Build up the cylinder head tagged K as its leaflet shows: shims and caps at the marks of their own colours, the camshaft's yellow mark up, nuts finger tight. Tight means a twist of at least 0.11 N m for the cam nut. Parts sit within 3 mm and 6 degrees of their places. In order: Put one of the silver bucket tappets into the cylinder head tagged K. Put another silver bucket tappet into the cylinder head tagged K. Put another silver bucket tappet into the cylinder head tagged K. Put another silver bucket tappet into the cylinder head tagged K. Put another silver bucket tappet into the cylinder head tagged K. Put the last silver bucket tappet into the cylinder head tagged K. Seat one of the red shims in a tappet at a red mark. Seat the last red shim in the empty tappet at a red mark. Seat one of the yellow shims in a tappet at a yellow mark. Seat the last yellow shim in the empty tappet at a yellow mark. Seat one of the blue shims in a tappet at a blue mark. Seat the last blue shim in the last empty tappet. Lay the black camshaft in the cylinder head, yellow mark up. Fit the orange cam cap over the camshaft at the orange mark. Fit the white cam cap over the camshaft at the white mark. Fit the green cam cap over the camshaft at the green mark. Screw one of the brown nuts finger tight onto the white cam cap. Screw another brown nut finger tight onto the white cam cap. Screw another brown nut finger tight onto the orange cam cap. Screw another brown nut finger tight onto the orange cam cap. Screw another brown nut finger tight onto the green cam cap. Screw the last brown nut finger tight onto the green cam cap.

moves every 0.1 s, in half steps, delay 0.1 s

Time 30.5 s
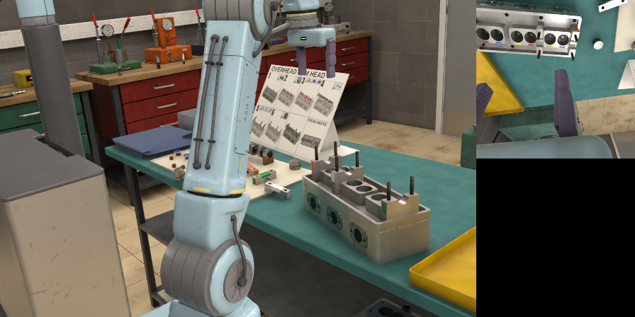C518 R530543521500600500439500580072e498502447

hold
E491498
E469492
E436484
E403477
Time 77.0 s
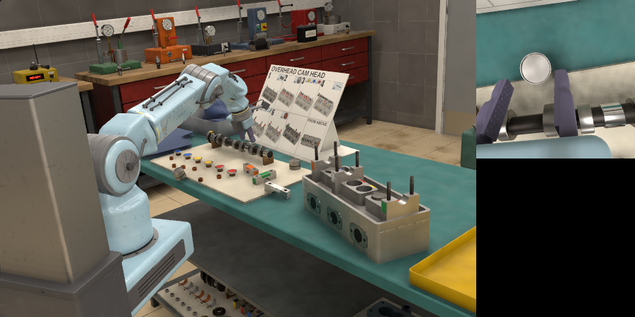C518 R498620660526595520561500420047e466554573

R503512503
R502510501
R500512503
R502512504
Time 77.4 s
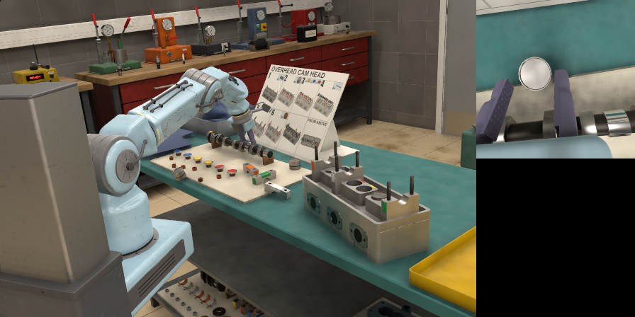C518 R499622661526595520561500420047e465556574

R503512503
R503510503
R502510504
hold
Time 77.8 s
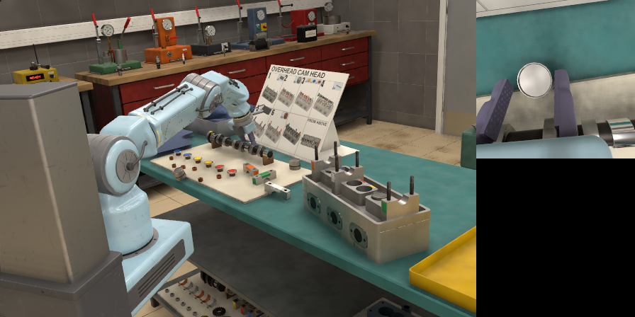C518 R499625662526595520561500420047e465560574

hold
hold
hold
R502500501500500500460
R500500500500500500460
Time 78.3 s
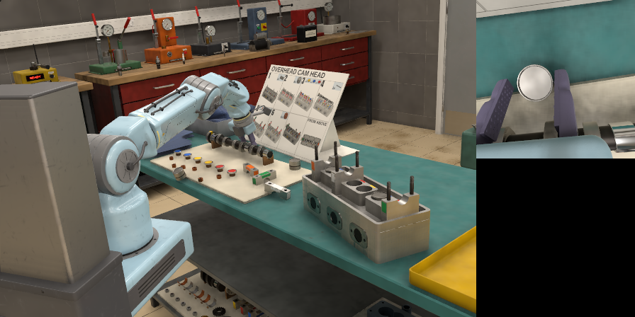C518 R499625662526595520561500420047e465561575

R499502502500500500460
R500500500500500500490
R500500500500500500490
R500500500500500500490
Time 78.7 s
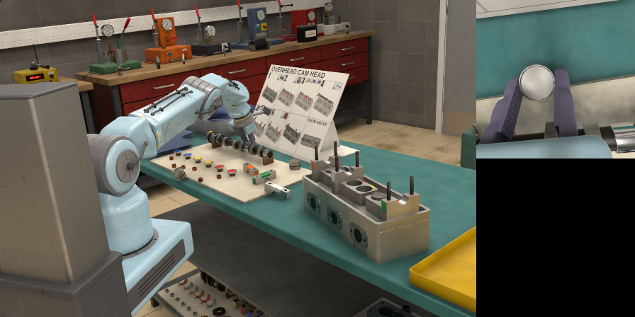C518 R499625662526595520561500420034e465561575

hold
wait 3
R498496499
R498492499
R498484499
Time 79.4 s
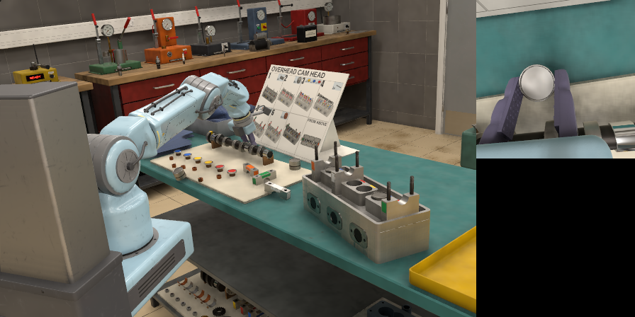C518 R499624662526595520561500420034e465560575

R497480497
R495476496
R495474496
R495474496
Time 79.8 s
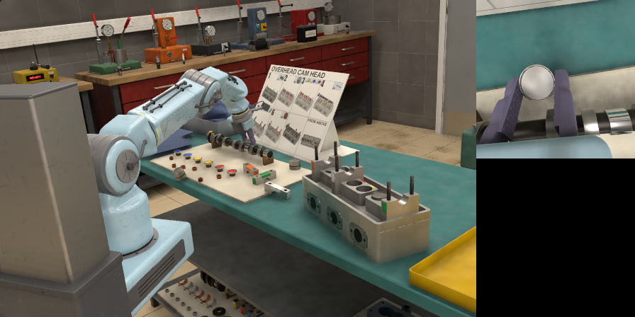C518 R498619661526595520561500421034e465555574

R497478497
R498484499
R498490499
hold
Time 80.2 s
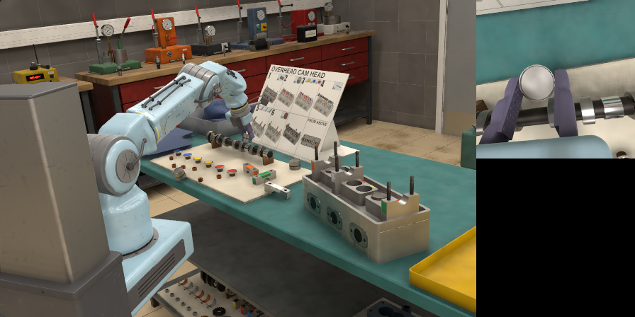C518 R498616661526595520561500420034e465552573

hold
hold
R500490497500502500500
R498478490500506500500
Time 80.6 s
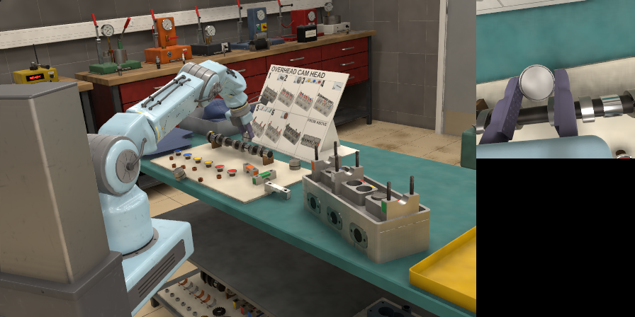C518 R498615660526595519560500420034e465551573

R497464485500510500500e509462486
R498456477500512500500
R501448467500516500500
R503448459500522500500
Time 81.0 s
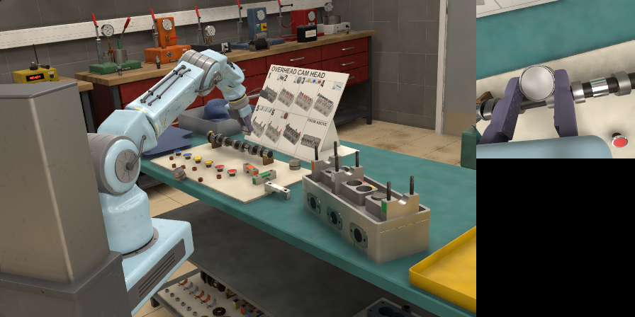C518 R497606656528594517553500415034e467540569

R510456454500528500500
R513466453498534499500
R515474450498536499500
R519480446498536499500
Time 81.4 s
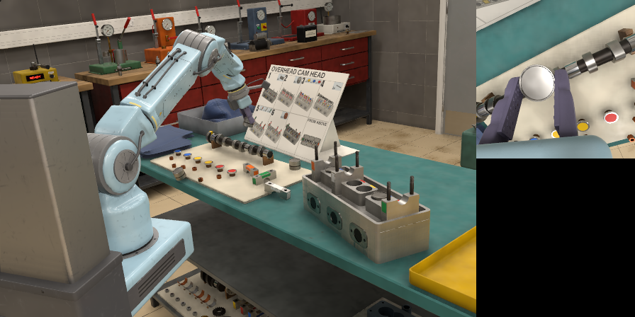C518 R500598645532594510531500405034e467528563

R524482442498536499500
R523484444498536499500
R523484444501536498500
R522484443501536498500
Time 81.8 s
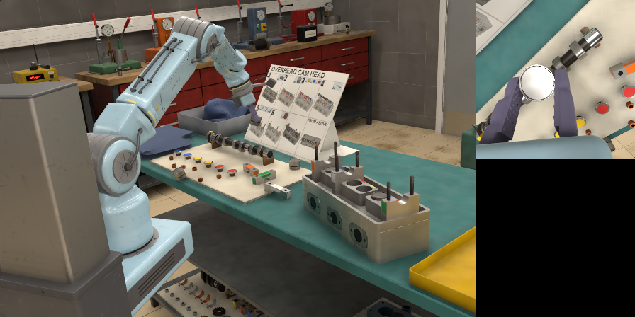C518 R505595633534594501504500400034e468520558

R522484443498536499500
R523484441498536499500
R523484441498534499500
R522484443498534499500
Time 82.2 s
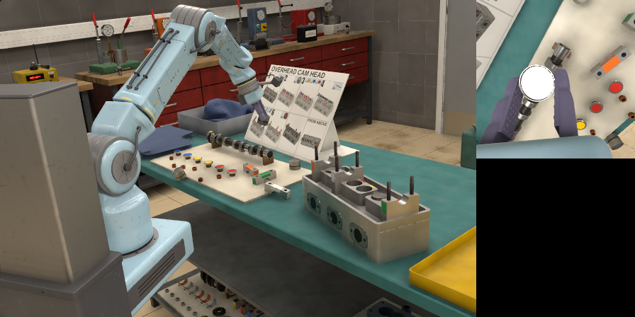C518 R510591620534594491477499403034e468513553

R522484443498536499500
R523486444500536497500
R522484443500536497500
R523486441498536499500
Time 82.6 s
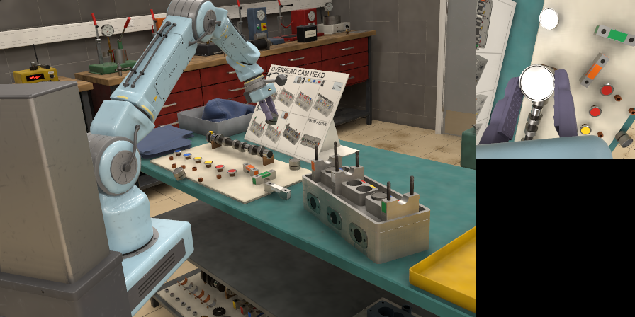C518 R515588608532593482452500412034e469508548

R522486443500536500500
R522488443500536500500
R520490444498534499500e511490478
R521492447496534499500e512494482
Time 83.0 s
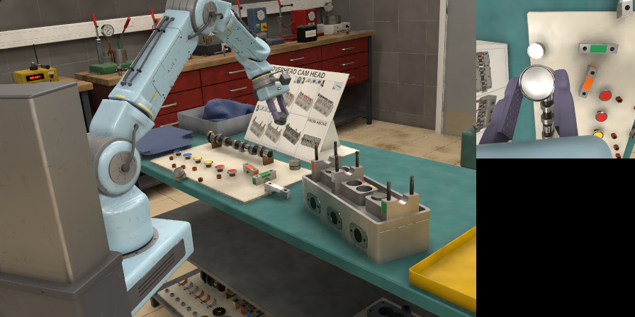C518 R519585595527593474430500428034e471505543

R519492448494536498500
R518490450494536498500
R518492450494536501500
R521492450494536501500
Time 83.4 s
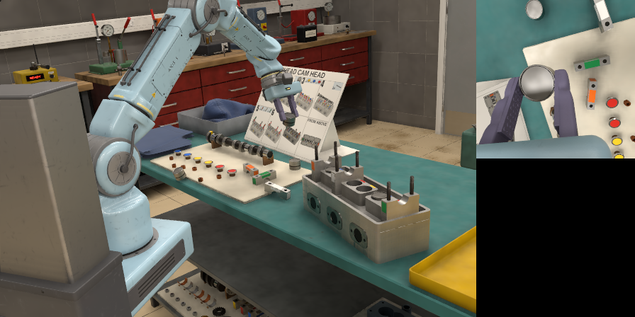C518 R524584584519591464414498449034e473504540

R520492451494536501500
R518492450494536498500
R518494450494534498500
R520494451494534501500
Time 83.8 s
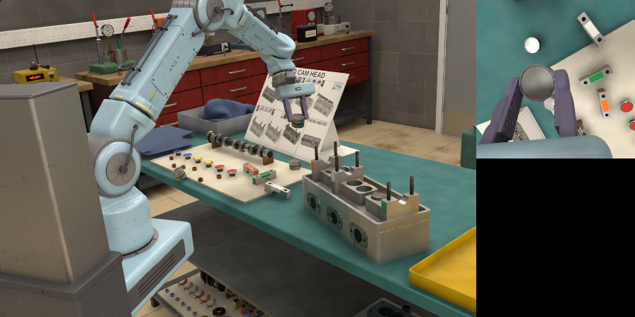C518 R528582573509590457403497474034e475504538

R521494450494536501500
R520494451496536499500
R518494453496534499500
R519494451493534499500
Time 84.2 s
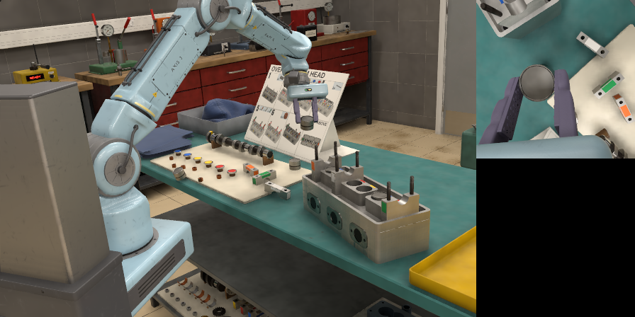C518 R532581563497588453400497501034e479504535

R520496451493536499500
R520498451496536499500
R520498451496534499500
R520496451496534499500
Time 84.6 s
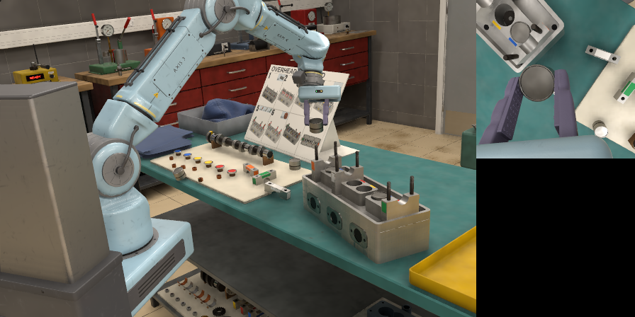C518 R536580552485586452404498528034e483505532

R520496451494536501500
R521498450494536501500
R523498444496534502500
R524496439495534503500
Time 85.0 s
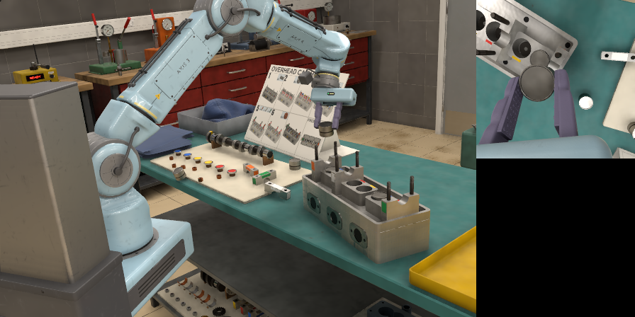C518 R541580541472584455415499552034e488507527

R525498438496534505500
R526500441496534505500
R525498438496536505500
R525500438496536505500
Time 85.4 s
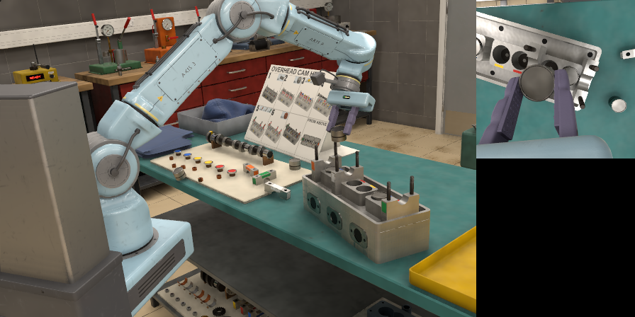C518 R546579527457582462432499573034e495510521

R526502441496534505500
R527502442496534505500
R525508445496536505500
R524514449496534505500
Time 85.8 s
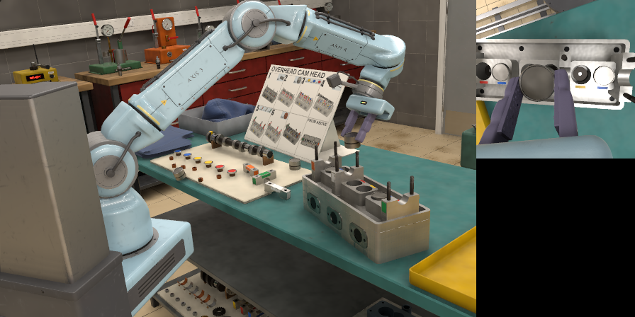C518 R552580514446579472453499588034e503516514

R519530458497526503500
R515544469499516502500
R508552481
R504550493
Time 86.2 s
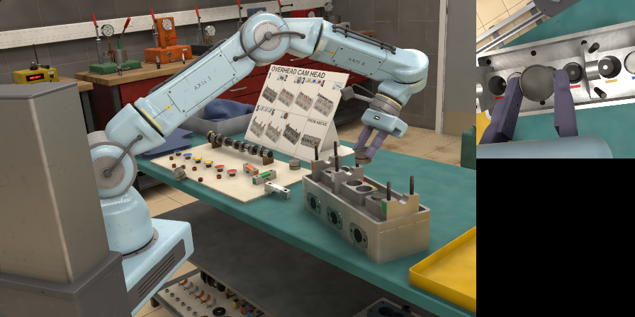C518 R555589507441578479466499594034e508522510

R500538500
R500528500
R500514500
hold
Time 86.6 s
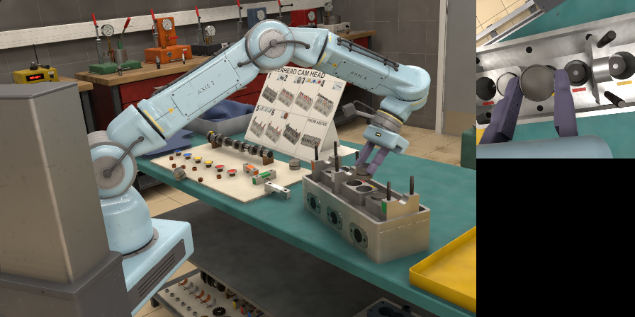C518 R555595507441578479466499594034e510525510

hold
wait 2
R500502500
R500504500499500502500
R500506500
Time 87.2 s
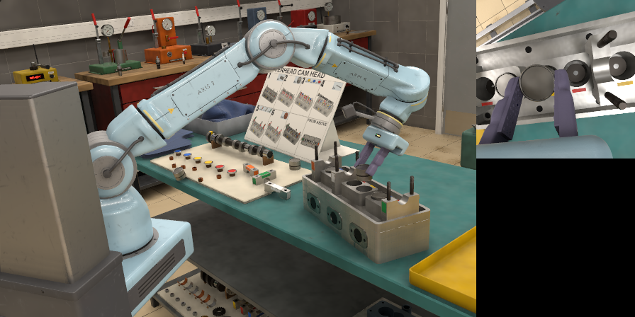C518 R555595507441578479466500594034e510525510

R500508500497500503500
R498510499
R500512500499500504500
R500510500
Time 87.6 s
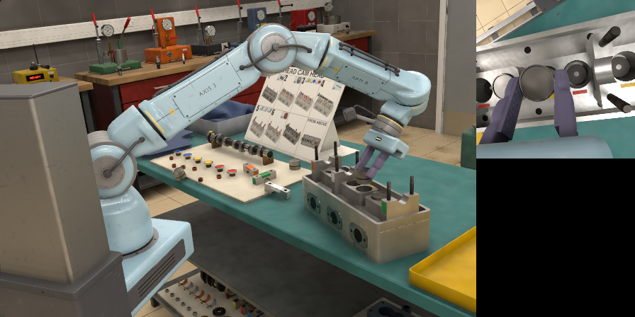C518 R555598507439576478466500594034e511528510

R501512498499500502500
R498510499499500502500
R500512500
R500512500
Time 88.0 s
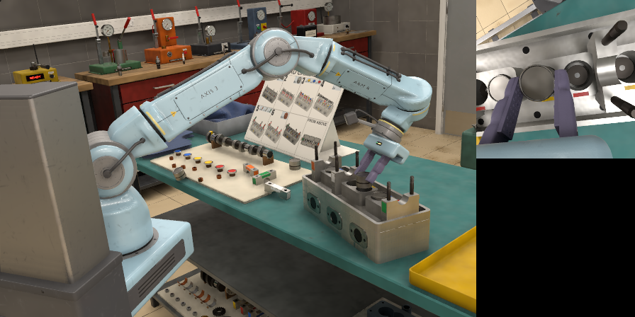C518 R555600507438575477466500594034e512530511

R500510500
R500508500
R500510500
R501508498
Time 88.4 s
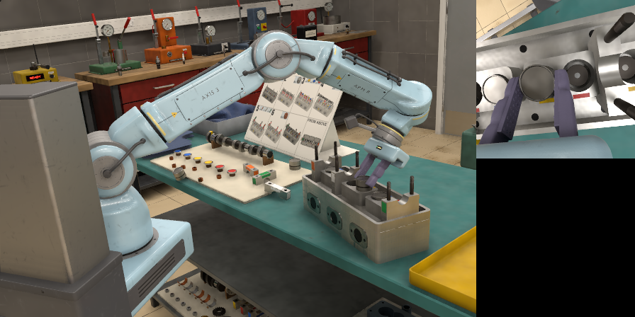C518 R555602507438575477466500594034e512531511

R501506498
hold
hold
R498500499
hold
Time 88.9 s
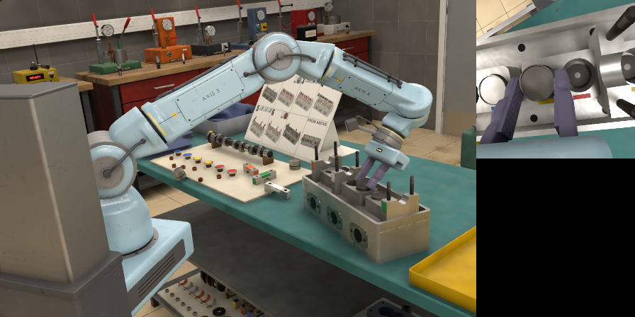C518 R555603507438575477466500594034e513531511

hold
R500500500500500500514
R500500500500500500507
hold
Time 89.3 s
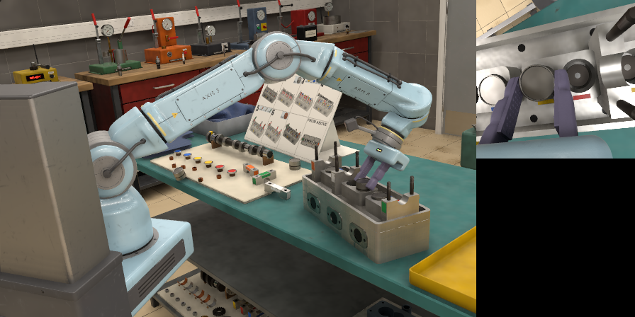C518 R555603507438575477465500594042e513531511

hold
hold
hold
R499500502
hold
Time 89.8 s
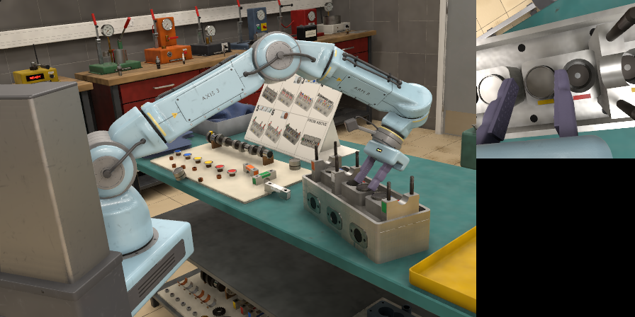C518 R555603507438575477465500594041e512531511

R500500503
hold
hold
R498486499
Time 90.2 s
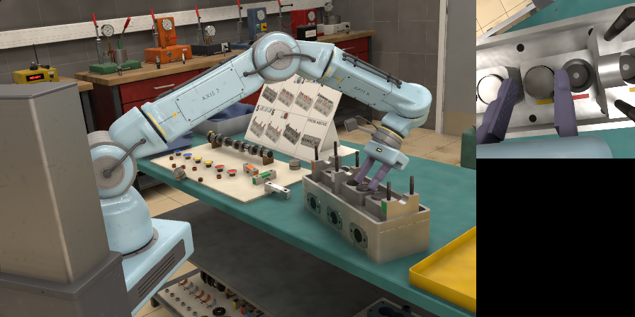C518 R555603507438575477465500594041e512531511

R498472499
R500454500
R502440501
R497422503
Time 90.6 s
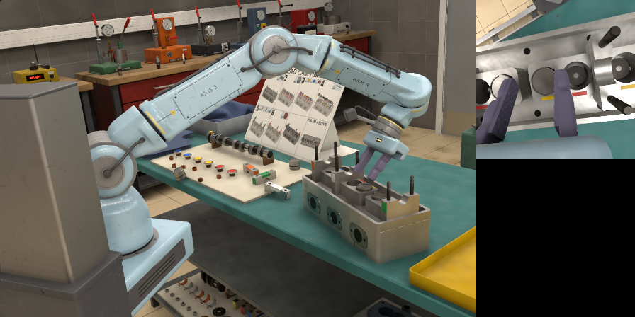C518 R555594507438575477465500594041e511526510

R492412509500500500506
R471426525502498494500
R452450543506496487500
R434474557507496482500
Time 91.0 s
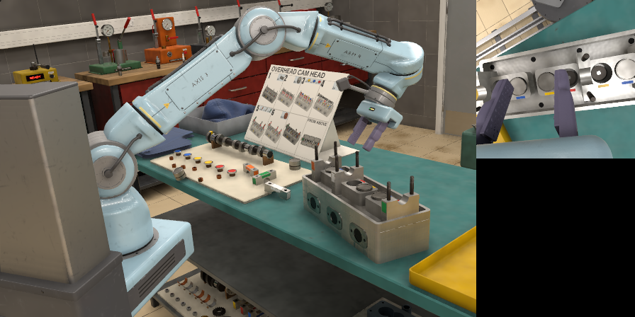C518 R549579512443579478464500593047e502513512

R427494564508496481500
R424504567511494480500
R423504568511494480500
R424506567509494479500
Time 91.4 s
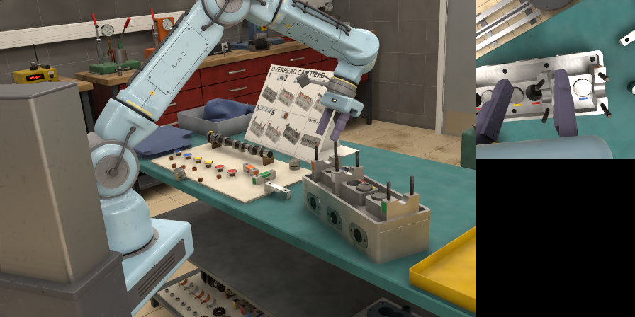C518 R533578527456588482460498592047e485498517

R427506567508494481500
R427504567508496481500
R426504568509496479500
R424506570509494479500
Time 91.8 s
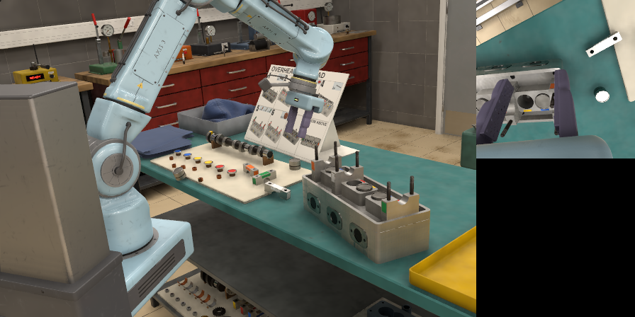C518 R516580542470595487457499590047e469488519

R428506565508494481500
R427508567511494480500
R425508565511494480500
R425512563508496481500
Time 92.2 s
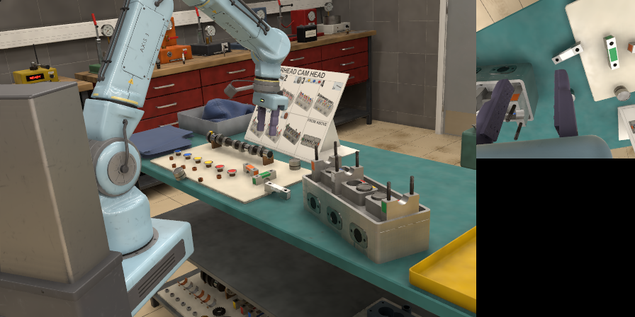C518 R500582556485599493453499588047e456482520

R423514561510496482500
R419516563510494482500
R421516562510494485500
R421520562509494486500
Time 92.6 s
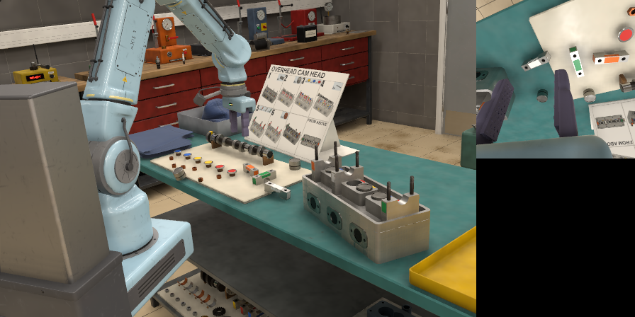C518 R483585569498600499449500586047e445480523

R418522559509494486500
R417526556509496486500
R421526554510496488500
R417528556510494488500
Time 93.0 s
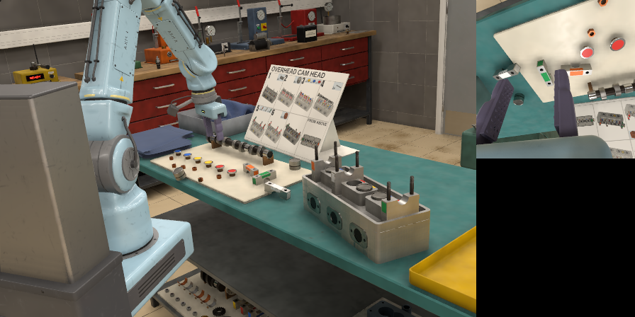C518 R466590582508599506446499584047e435481528

R419528555509494486500
R421526554509496486500
R422526557509494486500
R422528557510494485500
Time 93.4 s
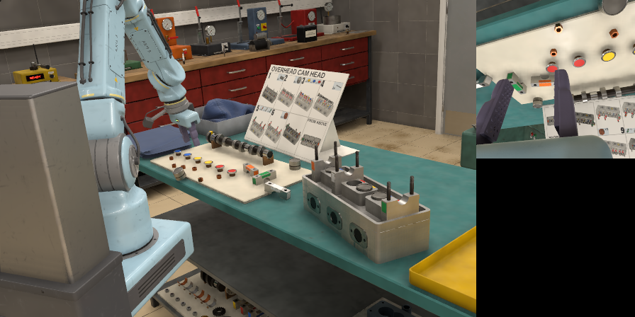C518 R448596594518598513443500582047e422485537

R422532560510494485500
R436542559509496486500
R456552557510496488500
R476558545508498491500
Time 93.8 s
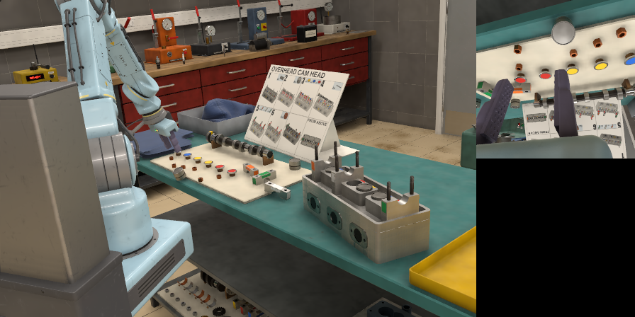C518 R434605607527594521440500580047e405495547

R490554534505500494500
R501542524
R503530515501500498500
R504514508
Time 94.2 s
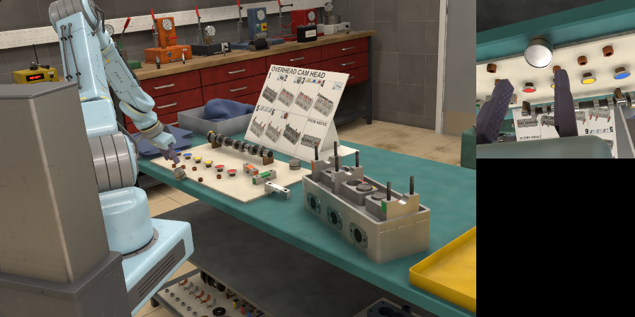C518 R433615613530593523440500580047e400503554

hold
R501500498
hold
hold
R500504500
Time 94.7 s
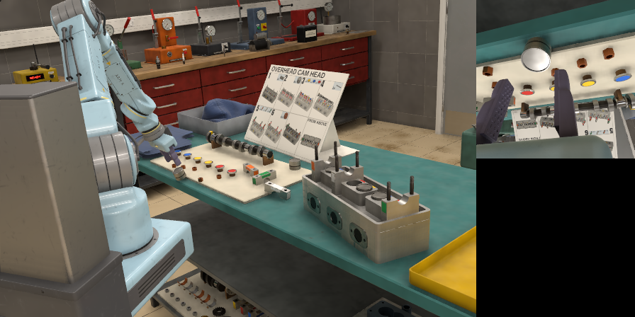C518 R434615613530593523440500580047e400504555

R503510500
R506516499
R506520499500498500500
R507526501
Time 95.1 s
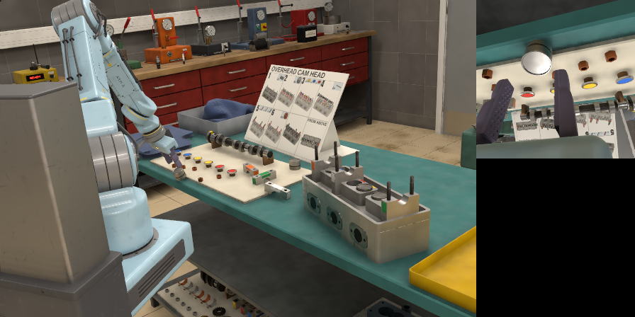C518 R434618613530593523440500580047e401506556

R509530502499500502500
R510526503
R510522503
R505516504
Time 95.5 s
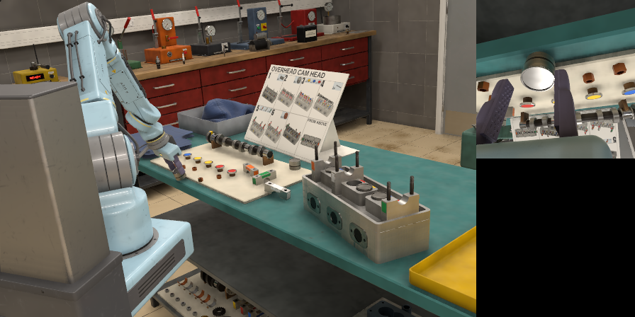C518 R436624613530593522439500579047e402509560

R503512503
hold
hold
R500500500500500500460
